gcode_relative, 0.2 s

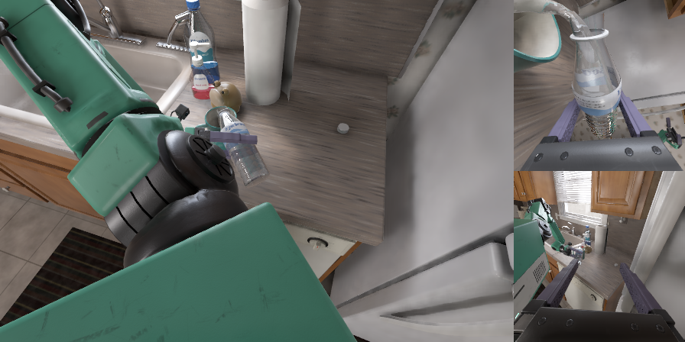R 315 -79 369, 12 97 -20, 99 -12 -1, 80. L 238 395 107, 90 -41 -16, 6 -24 97, 61. Camera 85 65 541, 26 50 -82, 89 -46 0

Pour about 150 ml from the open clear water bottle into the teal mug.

T2 G91 G1 X0.2 Y-0.3 Z4.6 A-2.9 B0.2 C0.0 S50.9
